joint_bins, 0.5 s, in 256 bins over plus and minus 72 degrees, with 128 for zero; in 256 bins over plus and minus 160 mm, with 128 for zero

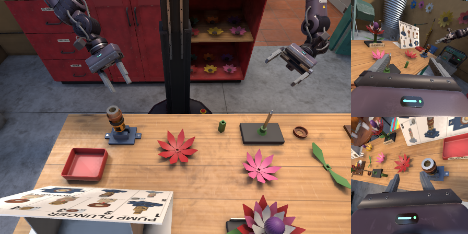R joints -19 78 -34 124 2 -16 -90, 394 -214 220, 62 41 -67, 12 -89 -44, 55. L joints -24 65 -25 77 5 68 -125, 365 348 208, 55 -83 -7, -80 -55 26, 110. Torso joints 901. Base. Camera 927 -45 678, -64 1 -77, 6 100 -4

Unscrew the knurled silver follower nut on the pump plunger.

153 111 135 124 70 100 173 128 128 128 128 128 128 128 128 255 128 128 128 128
